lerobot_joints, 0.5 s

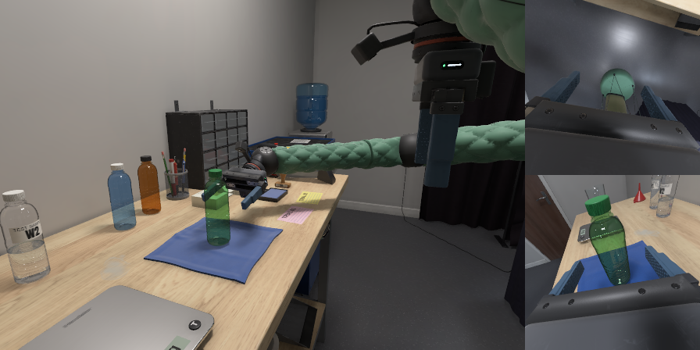R joints 76 26 -78 66 -36 47 -75, 1004 37 105, 11 95 -28, 99 -11 0, 110. L joints 81 50 -56 124 100 -115 75, 605 214 261, 0 0 -100, 0 -100 0, 110. Torso joints 642. Camera 659 604 336, 38 -89 -25, -92 -39 -1
{"right_j1.pos": 76.1, "right_j2.pos": 26.2, "right_j3.pos": -77.9, "right_j4.pos": 66.4, "right_j5.pos": -36.2, "right_j6.pos": 46.7, "right_j7.pos": -74.6, "right_grip.pos": 100, "left_j1.pos": 81.1, "left_j2.pos": 49.8, "left_j3.pos": -56.1, "left_j4.pos": 124.2, "left_j5.pos": 100.4, "left_j6.pos": -115.5, "left_j7.pos": 74.9, "left_grip.pos": 100, "t1.pos": 642.4}

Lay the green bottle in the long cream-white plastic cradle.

{"right_j1.pos": 75.8, "right_j2.pos": 23.6, "right_j3.pos": -78.0, "right_j4.pos": 64.6, "right_j5.pos": -36.8, "right_j6.pos": 46.0, "right_j7.pos": -74.6, "right_grip.pos": 100, "left_j1.pos": 81.1, "left_j2.pos": 49.8, "left_j3.pos": -56.1, "left_j4.pos": 124.3, "left_j5.pos": 100.5, "left_j6.pos": -115.5, "left_j7.pos": 75.0, "left_grip.pos": 100, "t1.pos": 642.5}
